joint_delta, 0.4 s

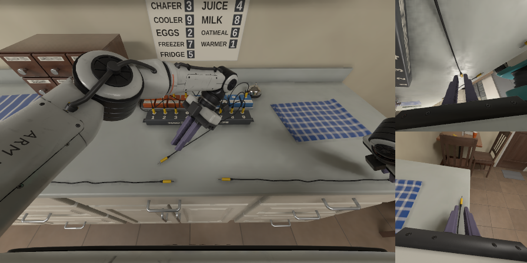R joints 97 90 -113 125 45 -104 -54, 316 -579 48, 0 -70 -71, -100 1 0, 17. L joints 95 -17 -125 43 120 -115 -2, 424 70 49, -41 58 -71, -81 -58 0, 17. Torso joints 399. Base. Head 0 50. Camera 147 0 450, 64 0 -77, 0 -100 0

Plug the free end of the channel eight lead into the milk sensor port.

R500500500501500499500500 L510530507559502520529500 B500500500
